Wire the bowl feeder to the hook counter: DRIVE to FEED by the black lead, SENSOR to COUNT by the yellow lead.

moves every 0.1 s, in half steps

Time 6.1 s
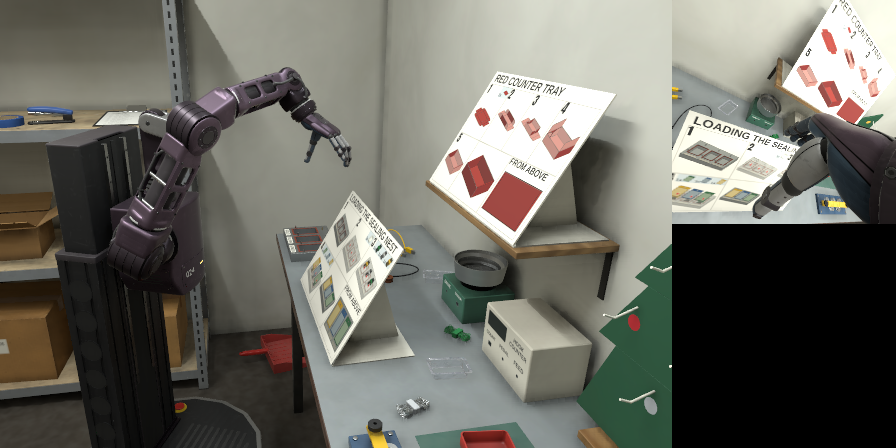C521 R493579574500600500598500479081t513490603i518589604m503589605r489590602l476588586e426551527

hold
R500498502
R500490502e500490500
R498480502e500478500
R498468500e500466498
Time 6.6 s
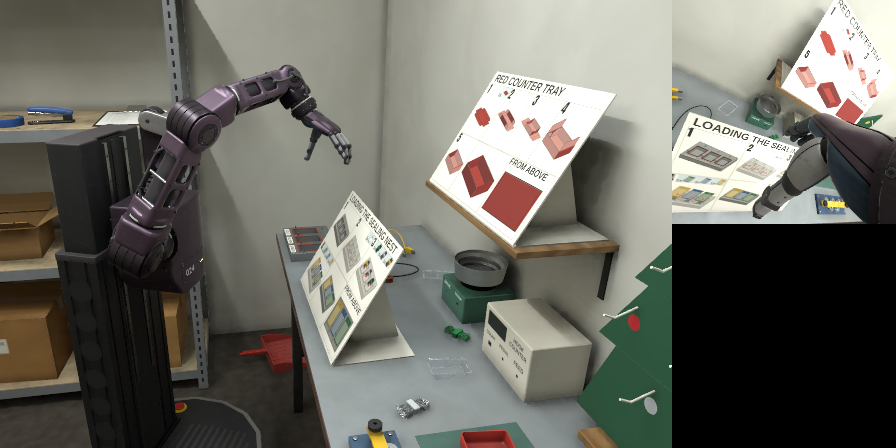C521 R493577574500600500598500479081t513490603i518589604m503589605r489590602l476588586e426549527

R498460500e500460500
R500452500e500458502
R500446502e500458504
R500448502e500458504
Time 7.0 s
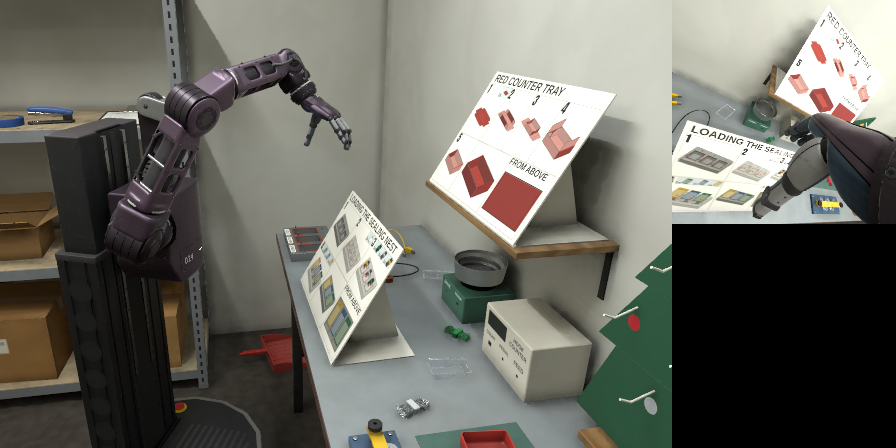C521 R493567574500600500598500479081t513490603i518589604m503589605r489590602l476588586e426541528

R500454502e500456502
R498458502e500456500
R498456500e500456500
R500458500e500456498
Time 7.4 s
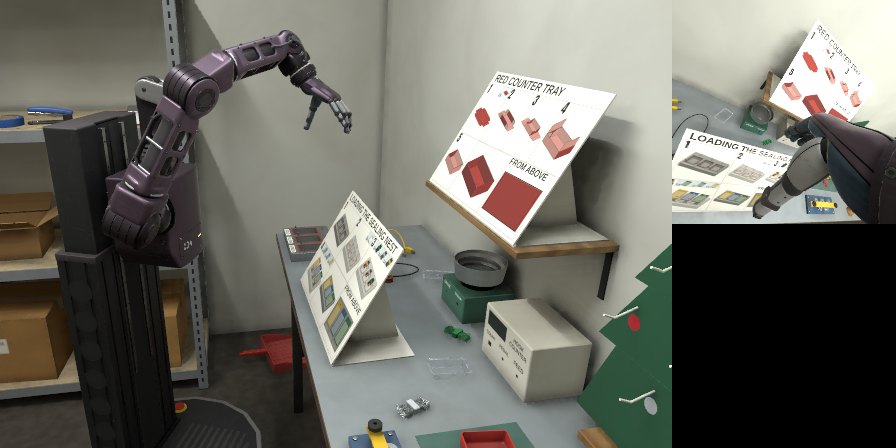C521 R493557574500600500598500479081t513490603i518589604m503589605r489590602l476588586e425532528

R500458500e500456498
R500456502e500456500
R498456502e500456500
R498456502e500456500
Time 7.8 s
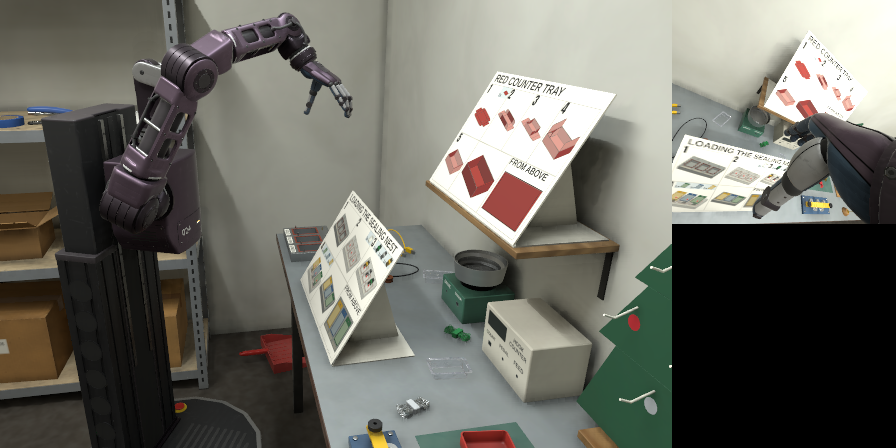C521 R493548574500600500598500479081t513490603i518589604m503589605r489590602l476588586e426523528

R500454502e500456500
R500454502e500456502
R500458500e500456498
R498460500e500456498
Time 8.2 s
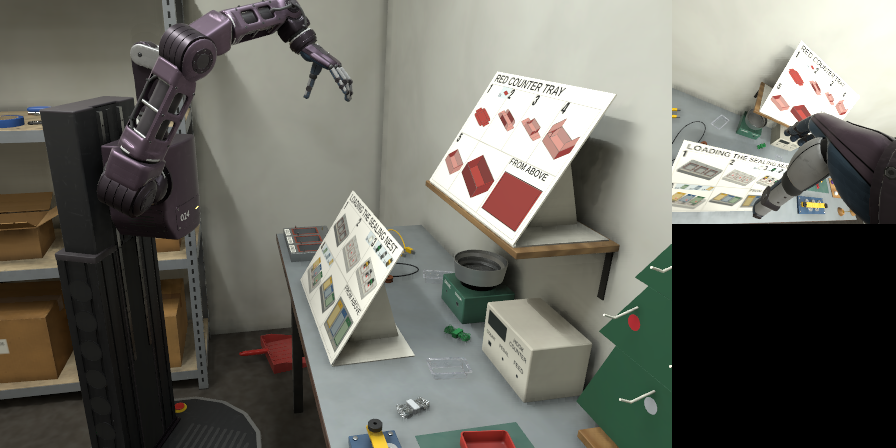C521 R493539574500600500598500479081t513490603i518589604m503589605r489590602l476588586e426514528

R498456500e500456500
R498456502e500456500
R500456502e502456500
R500458502e502456500
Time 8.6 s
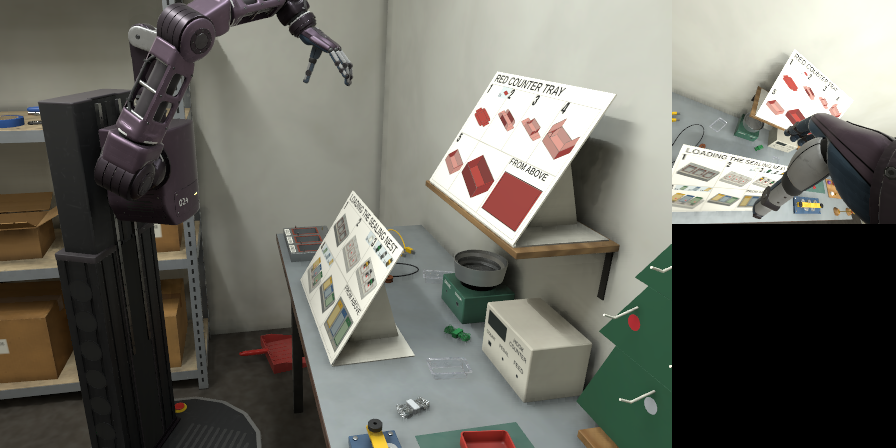C521 R493530574500600500598500479081t513490603i518589604m503589605r489590602l476588586e426505528

R500454502e500456500
R498458502e500456500
R498464502e500456498
R500474500e500460496
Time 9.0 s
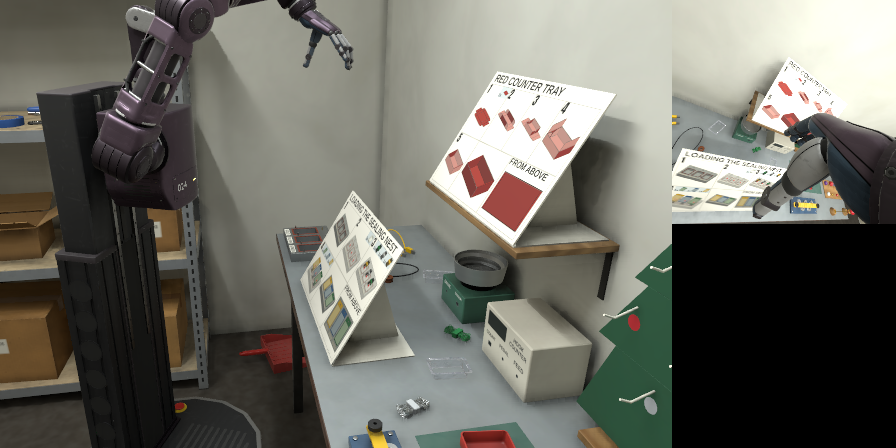C521 R493523574500600500598500479081t513490603i518589604m503589605r489590602l476588586e426495528

R500484500e500476496
hold
hold
R502510502500498502500t500503501i500497501m500496500r500497500l500498501
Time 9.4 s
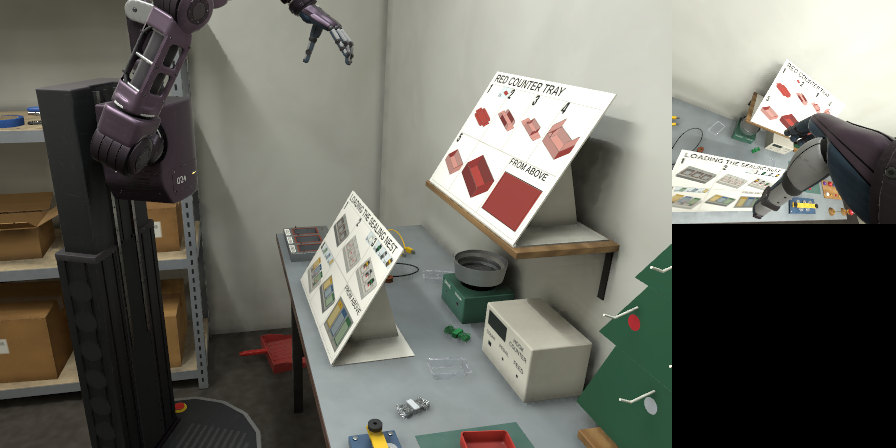C521 R493520574500600500598500479081t513490603i518589604m503589605r489590602l476588586e426492527

R508528502500496504500t500511501i500488501m500488500r500488500l500491504e523512485
R518554503500492506500t500512501m500488500r500488500e542524473
R526576502498488508500t500512500i500489500m500488500r500489500e550530473
R532592502499486512500t500505500i500499500m500499500l501495502e551534479
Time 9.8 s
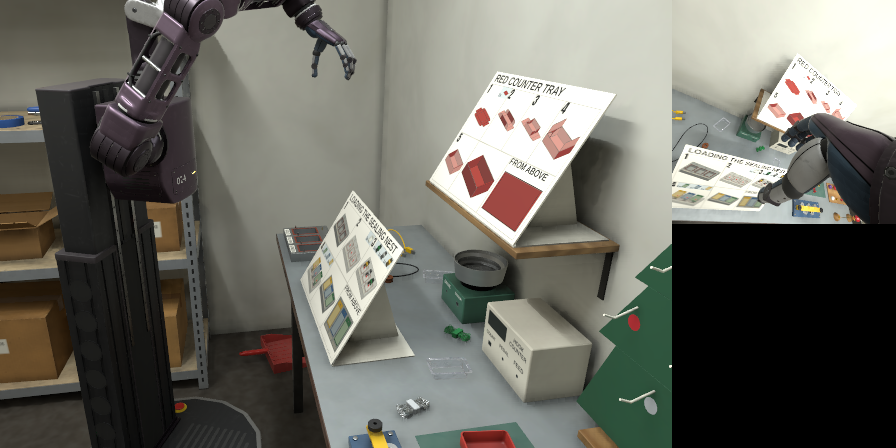C521 R496530574496600500599504485062t513502605i518576605m503577605r490577602l476579590e433497523

R534600504501484514500t500512500i500494500m500496500r500494500l501493502e551538485
R534604504501484514500t500504500i500496500m500495500e551542489
R534606504501484512500i500497500m500495500r500497500l500497501e559554486
R534606504499482512500t500507499i500496500e565568484
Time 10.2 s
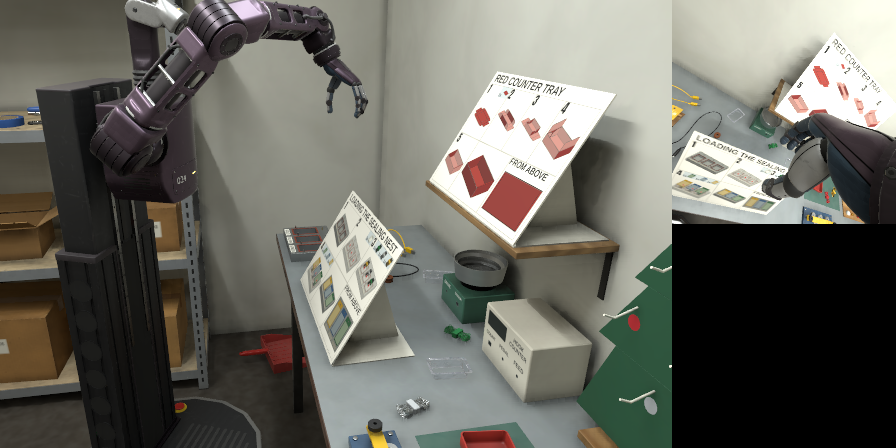C521 R502549574487599499599513495050t513509605i518572606m503572605r490572602l477573591e444506520

R536606504499482512500t501523496i500488499m500495499e567580486
R536606504501484514500t500498500i500499500m500499500e566588490
R536608504501484514500e562600492
R536606506501484512500e554604501
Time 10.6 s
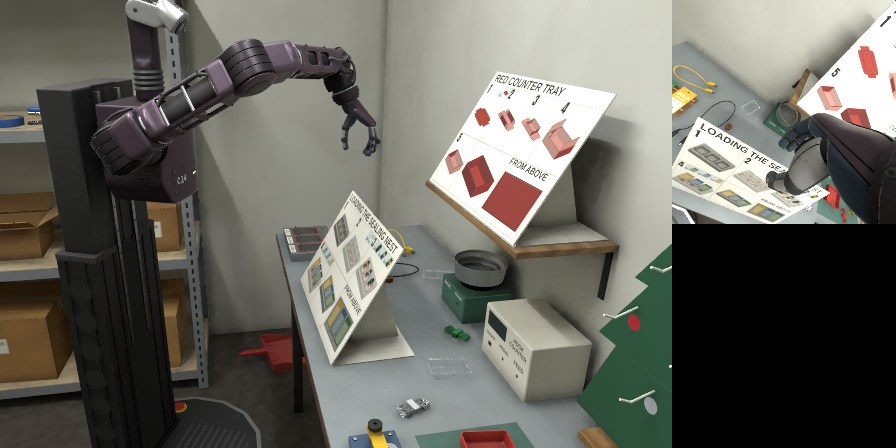C521 R510574575476597496597524508042t513514604i518568606m503570605r490571602l477573592e457524518

R535606508499484512500t500494500e545606509
R532598506499486510500
R528588502501486510500
R520562501500490506500
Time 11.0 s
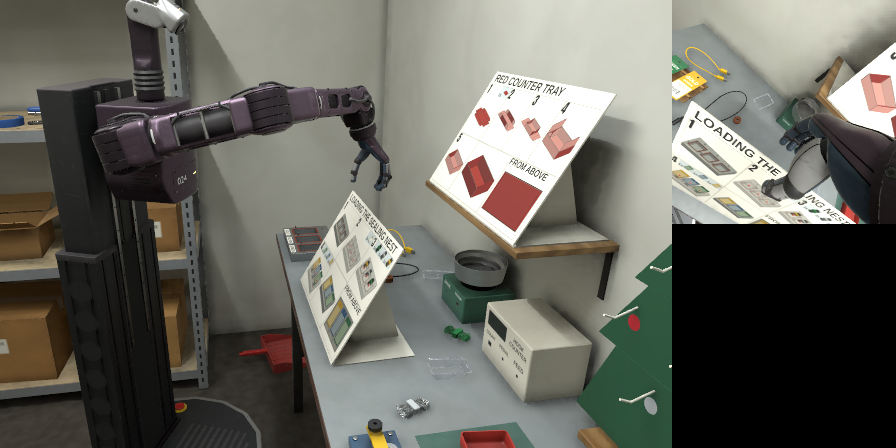C521 R517592575469595493593531517049t513508604i518570606m503570605r490571602l477573592e465543521

R510540501500494504500
R502516502
R500504502
hold
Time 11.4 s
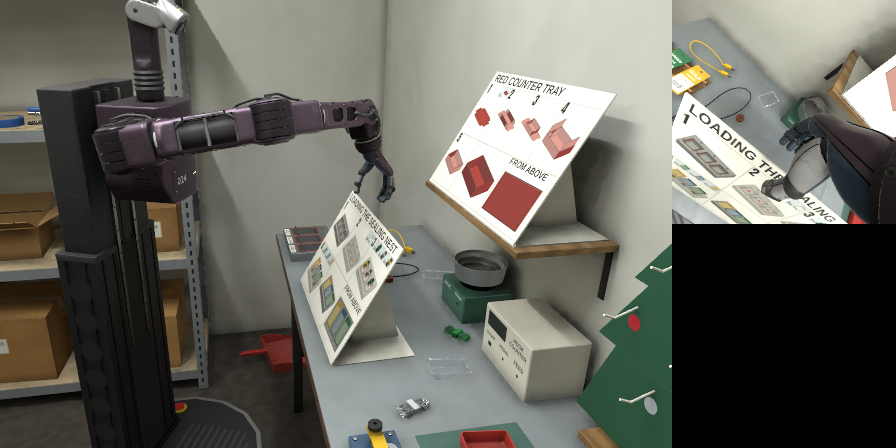C521 R519600575467594492592534521050t513508604i518570606m503570605r490571602l477573592e466547523

hold
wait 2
R496498502
R494498502
hold
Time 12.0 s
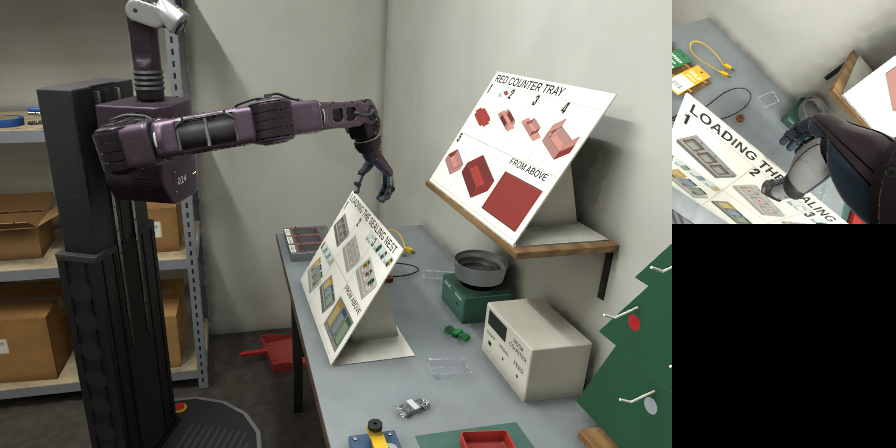C521 R519600576467594492592534521050t513508604i518570606m503570605r490571602l477573592e466547523

hold
hold
R496504500t500505500i500496500m500495500r500495500l500495500
R496512500
R494528500t500502500i500500499m500499500
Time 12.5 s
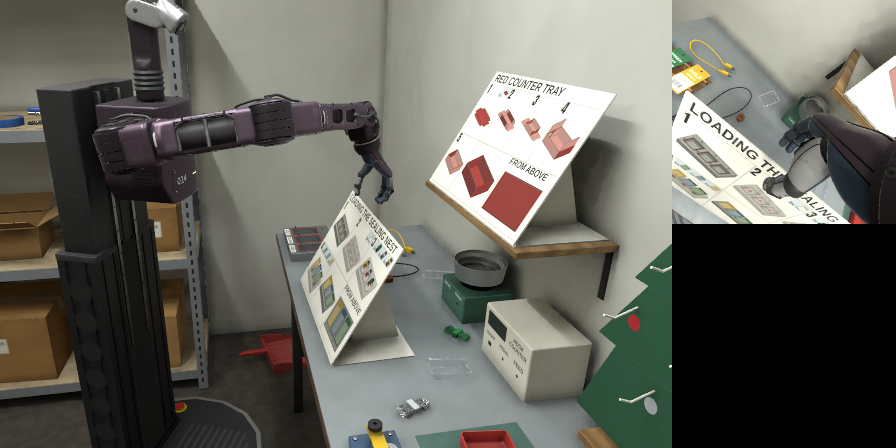C521 R518602576467594493592534521042t513512604i518567606m503566605r490567602l477568592e466547522

R492540498t501513498i500494499m500497499e505532490
R490546499t500501500i500499500m500499500
R490542499t500510499i500493500m500496500
R490532499500498500500t499495500i500501500m500501500
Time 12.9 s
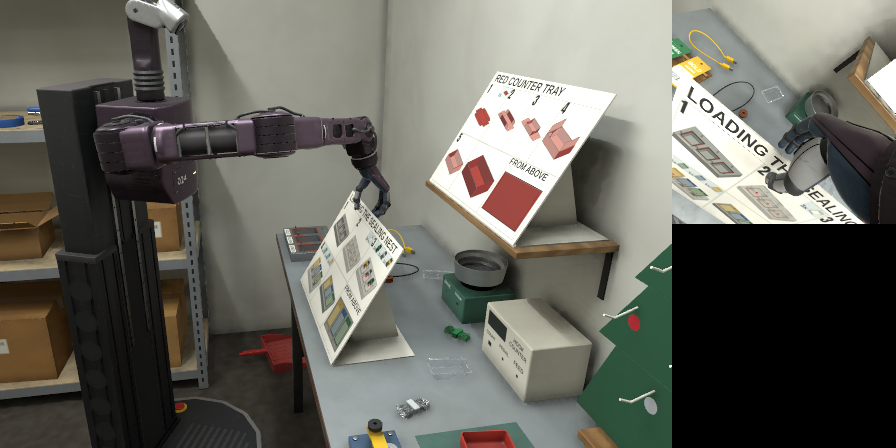C521 R517611575467594493592534521032t513519604i518563605m503564605r490567602l477568592e467553520

R492520500t500496500m500501500e502518494
R496508500t500494501i500503500e502514498
hold
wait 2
Rt500506500i500495500m500495500r500495500l500496500
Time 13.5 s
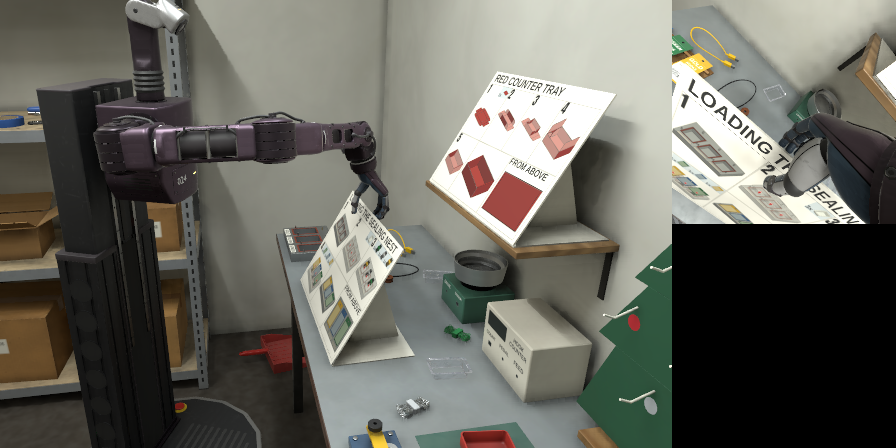C521 R516612575467594492591534522040t513513605i518565605m503566605r490567602l477568592e467556519

hold
Rt500506500m500495500r500495500l500496500
Rt500505500i500496500m500495500r500495500l500496500
Rt500505500i500496500m500495500r500495500l500495500
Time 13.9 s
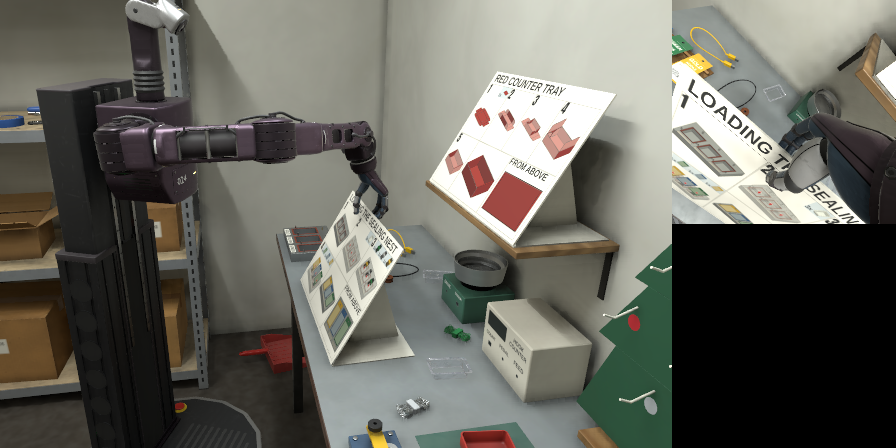C521 R516612575467594492591534522028t513519605i518560605m503560605r490561602l477563592e467556519

Rt500505500i500496500m500495500r500495500l500495500
Rt500505500i500496500m500495500r500494500l500495500
Rt500505500i500496500m500495500r500494500l500495500
Rt500505500i500496500m500495500r500494500l500495500
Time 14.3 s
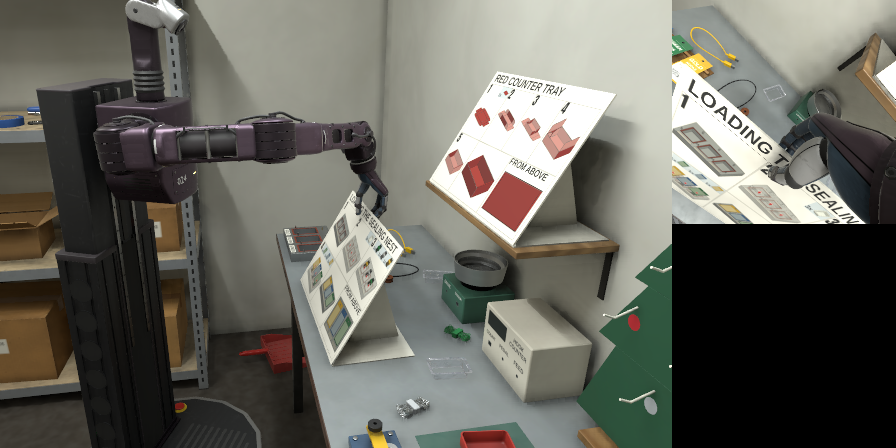C521 R516612575467594492591534522016t513525605i518555605m503553605r490554602l477557592e467556519

Rt500505500i500496500m500495500r500494500l500495500
Rt500506500i500496500m500495500r500494500l500495500
Rt500506500i500496500m500495500r500494500l500494500
Rt500506500i500495500m500495500r500494500l500494500
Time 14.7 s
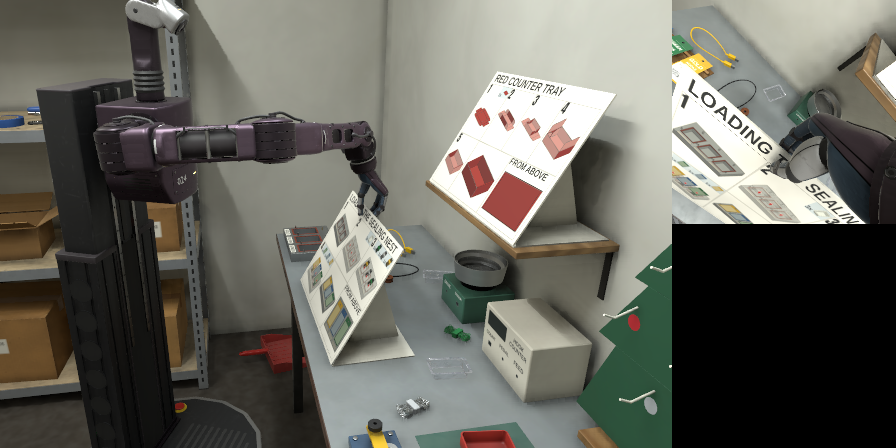C521 R516612575467594492591534522006t513531605i518551605m503548605r490547603l477551592e467556519

Rt500505500i500495500m500495500r500499499l500494500
Rt500501499i500495500m500499499
Ri500495500m500500499l501499500
R494500500t500510497i500498499m500497499r500499500l501498499
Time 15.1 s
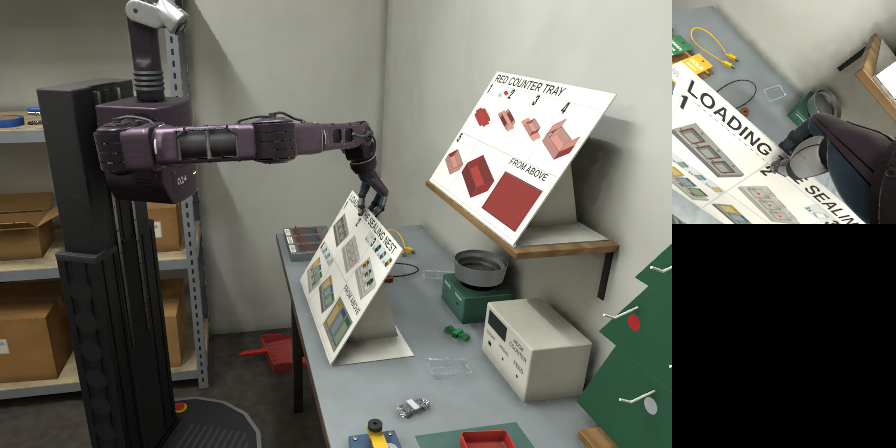C521 R516612575467594492591534522001t513532606i518546606m503545606r489546602l476546592e467556519

R490500501t501519494i499495497m500495498r500499500
R484498499t502526490i499491495m500493497r500498499
R476498497t503526488i499489495m501492496r501496498
R472500496t503524489l501497499
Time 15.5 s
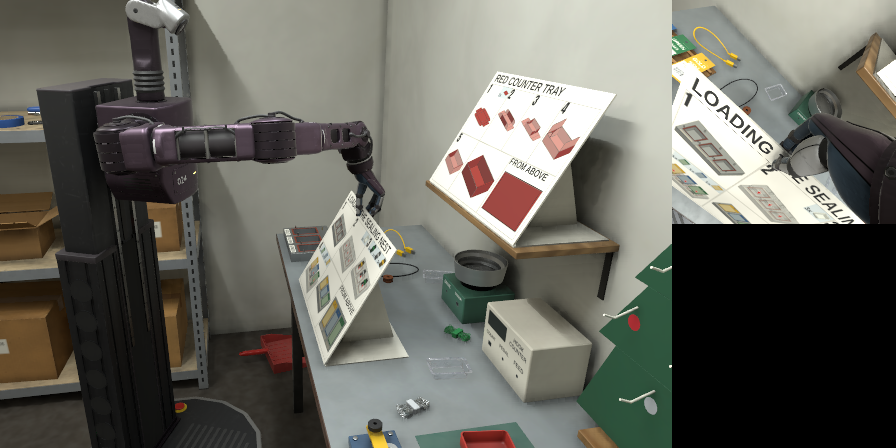C521 R513612574467594492591534522000t513535605i517546605m503545606r489546602l476546592e467555517

R472500496m501491496
R476498497r500497499
R480498499
R486498501
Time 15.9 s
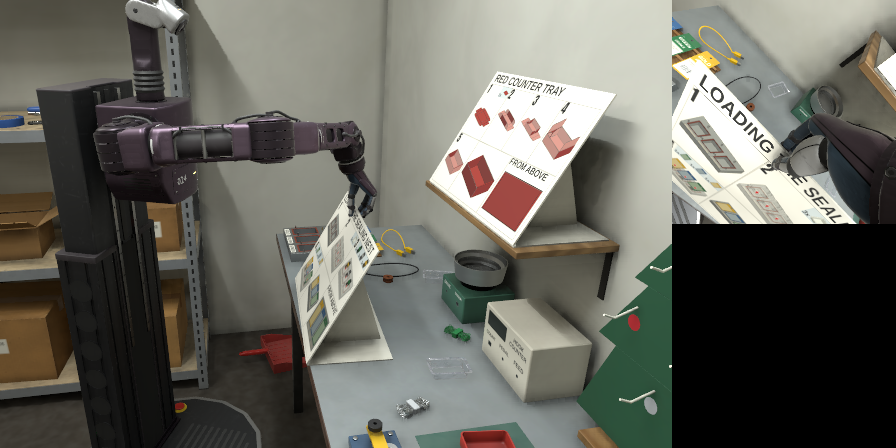C521 R509612573467594492592534522000t513535605i517546605m503545606r489545602l476545592e466554513

hold
R498498500498502500500
hold
hold
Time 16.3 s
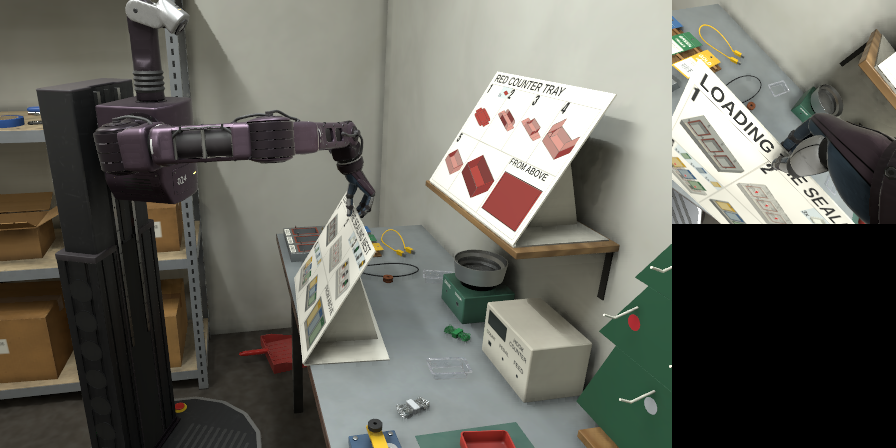C521 R508612573467594492592534521000t513535605i517546605m503545606r489545602l476545592e466554513

Rt501512496i500494498m501495498r500498499l500499500
Rt501500500i500499500m500499500r500499500l500499500
R498500502t500498500i500502500m500502500r500502500l500502500
R498500502500500500500t500496500i500504500m500504500r500505500l500505500
Rt500490499i500511499m500510499r500510500l500512500
Rt500477498i500522499m500521499r500518500l500520500
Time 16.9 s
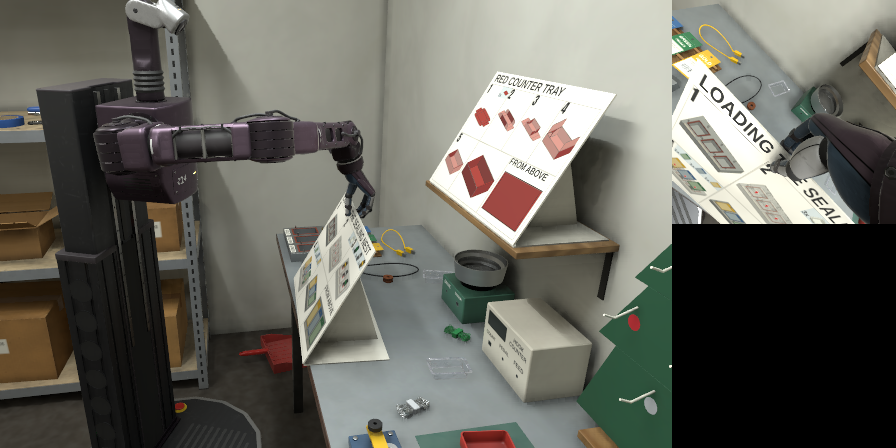C521 R508612573467594492591534521007t513530605i517551605m503549606r489550602l476550592e466554513

Rt500474499i500525500m500524499r500522500l500524500
Ri500516500r501516500l500516500
Rt499490500r500511500l502507500
Rr500505500l502502500
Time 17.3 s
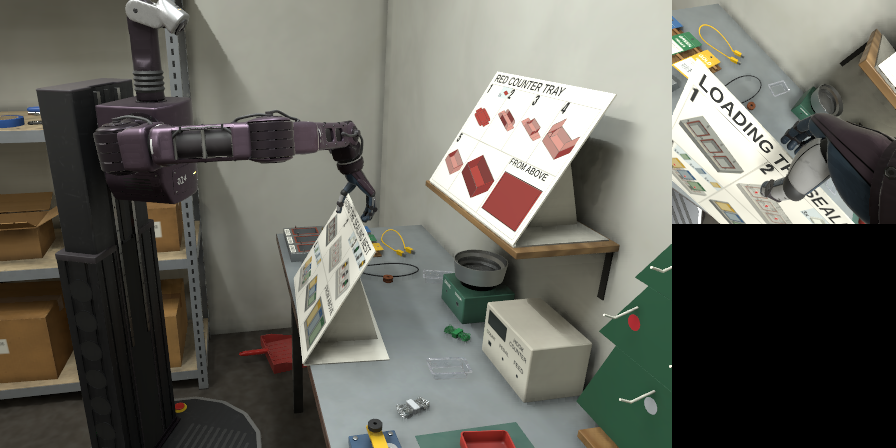C521 R508612573467594492592534521054t513506604i517573605m503572605r490570602l476573592e466554513

Rl501503499
hold
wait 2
R498496502
R500488502e498484502
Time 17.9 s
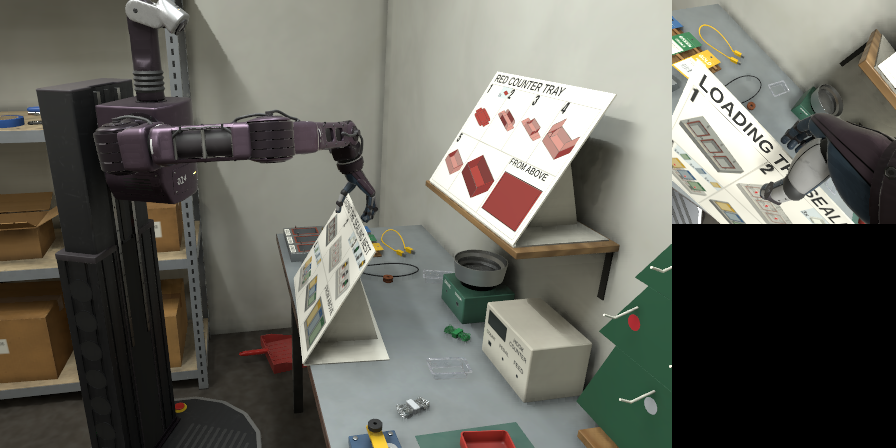C521 R508612573466594492591534521056t512504604i517573605m503573605r489574602l477574592e466554513

R500476502e498472506
R502464504e496468506
R502456504e496470506
R504454504e494468506
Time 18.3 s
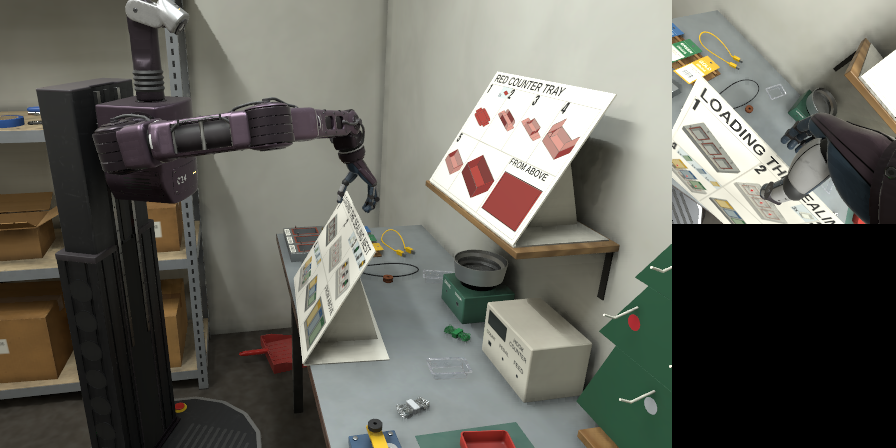C521 R509605574467594492592534521056t512504604i517573605m503573605r489574602l477574592e466548514

R504460504e495466510
R502470502e494470508
R500482502
R498492500
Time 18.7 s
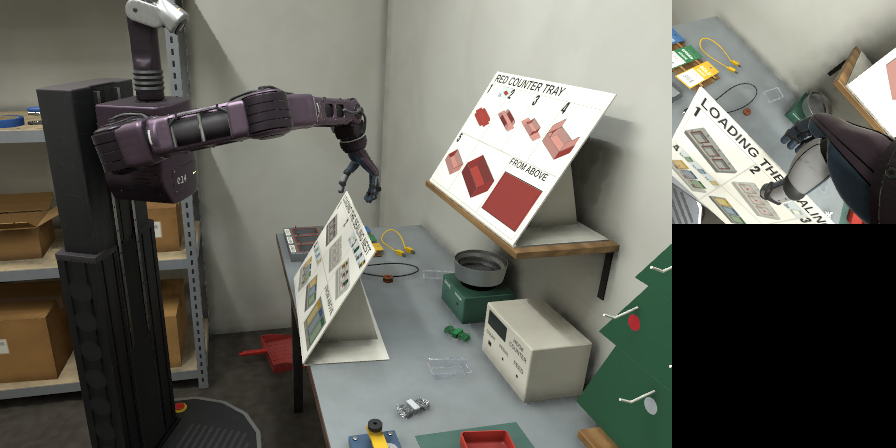C521 R510599574467594492592534521056t512504604i517573605m503573605r489574602l477574592e465542515

hold
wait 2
Ri500501500
Rt500497501i499505501m500491498r500495499l499500500
Rt500491500i497510500m501472484r501477491l501486501
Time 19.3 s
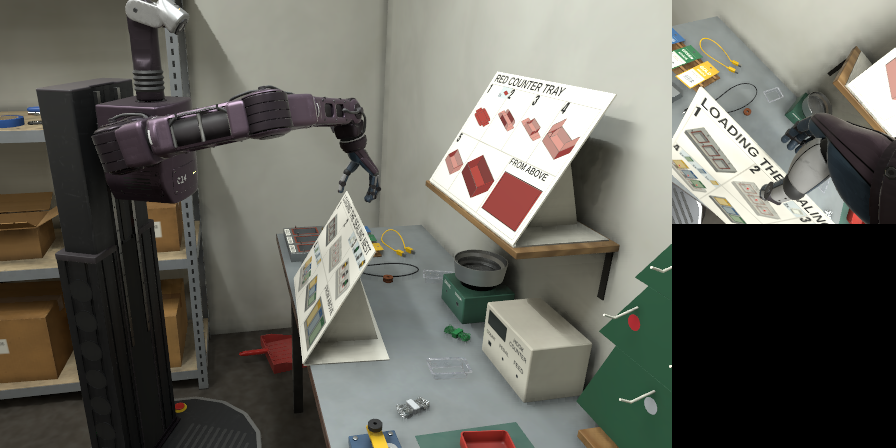C521 R510599574467594492592534521057t512503605i517577606m503568604r489571602l477573592e464542515

Rt500487499i496513499m501466469r502462472l505465490
Rt501489498i497510498m501475466r502468458l506460471
Rm501489476l502476460
Rl501493471
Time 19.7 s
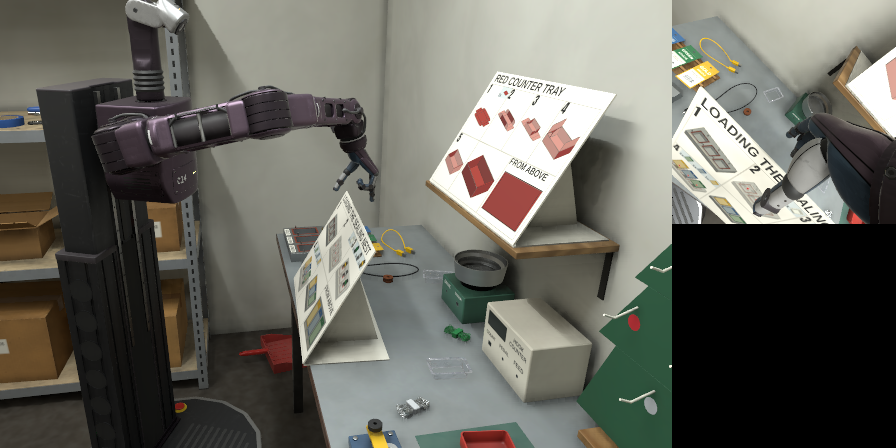C521 R510599574467594492592534521060t513491603i513589604m505537568r492534560l482532559e464542515

Rm501499494r500500496l500500487
Rt500499500m500500496r500500498l500500495
Rr500500498l500501497
Rl500501497
Rr500500498
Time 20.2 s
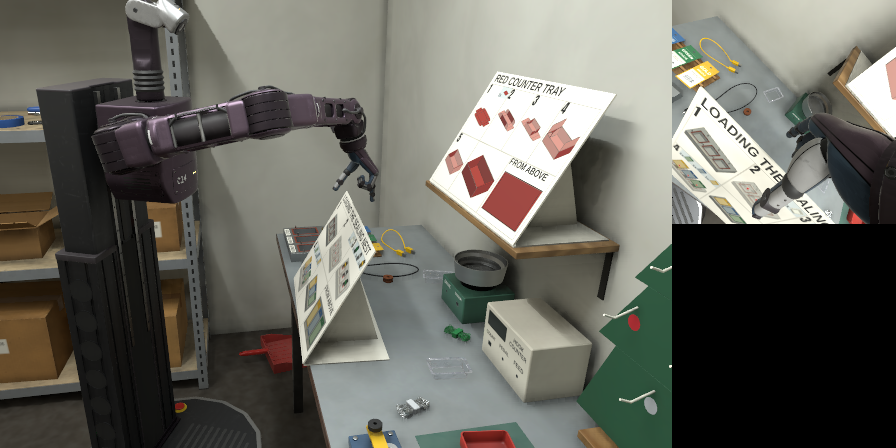C521 R510599574467594492592534521061t513489603i513589604m505536563r492534557l482533551e464542515

B501500502
B505502509
B511506521
B518509535
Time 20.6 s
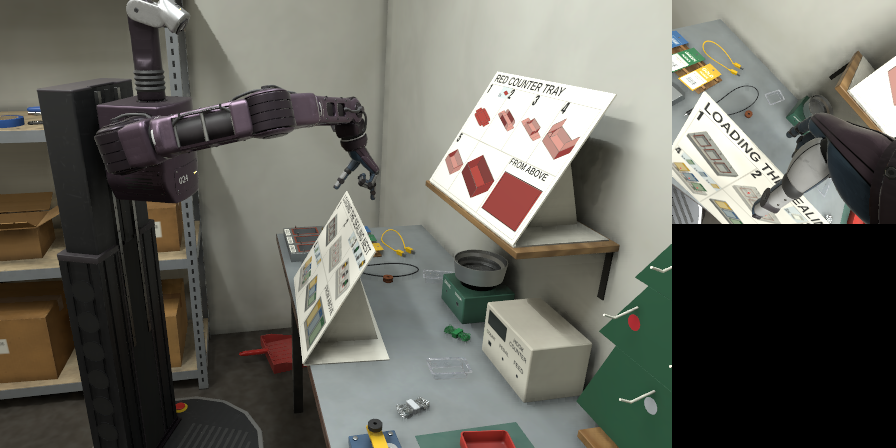C521 R510599576467594492591534523061t513489603i513589604m505536563r492534556l482533550e468542518

B525512547
B530516558
B534518565
B537520572
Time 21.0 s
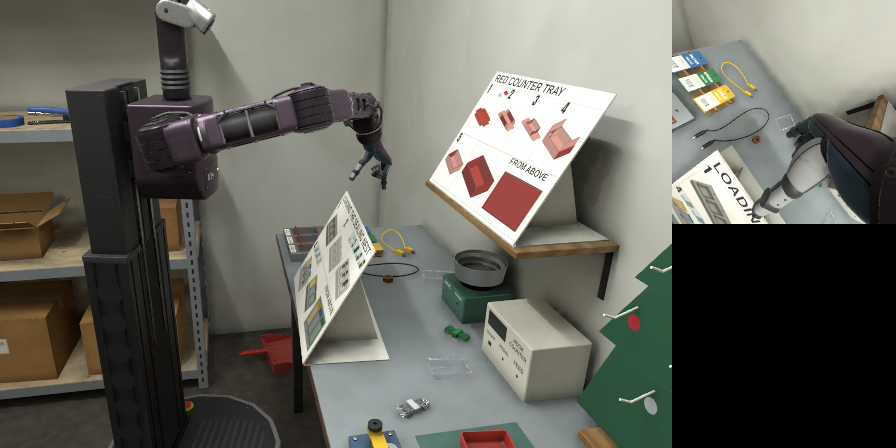C521 R521599602469594486586534538061t513489603i513589604m505536563r492534556l482533550e487542537

B539521577
B540522578
B540522579
B538521575
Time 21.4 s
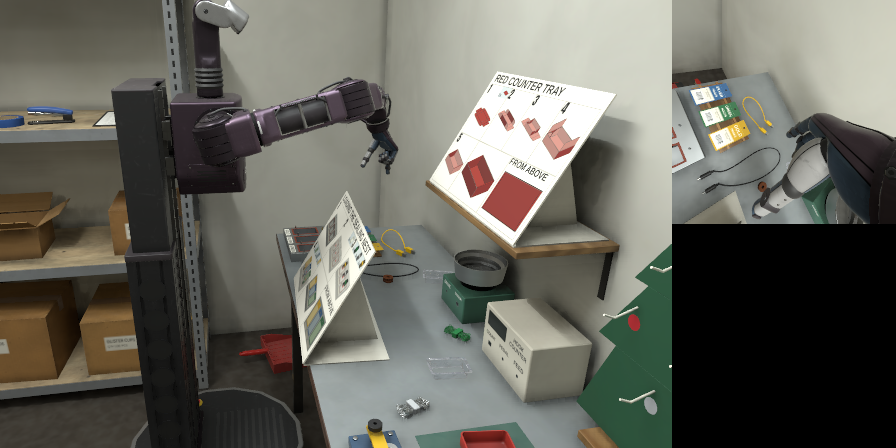C521 R527599639472594479575534556061t513489603i513589604m505536563r492534556l482533550e509542567

B537520572
B534518565
B528515555
B523512545
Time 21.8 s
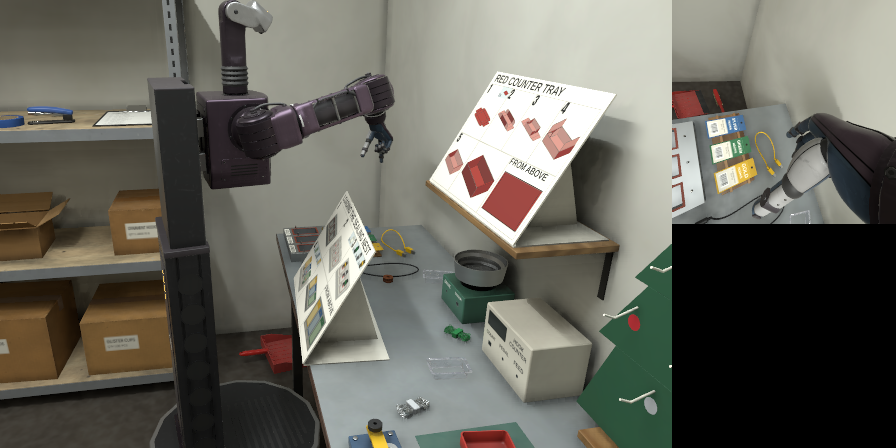C521 R525600671477594474563535569061t513489603i513589604m505536563r492534556l482533550e521542597

B517508533
B510505520
hold
hold
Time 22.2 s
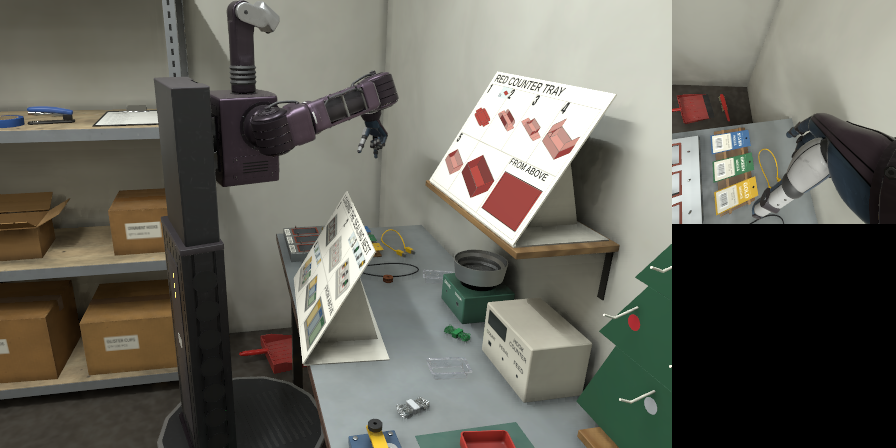C521 R523599682479594473558535573061t513489603i513589604m505536563r492534556l482533550e524542608

hold
hold
hold
hold
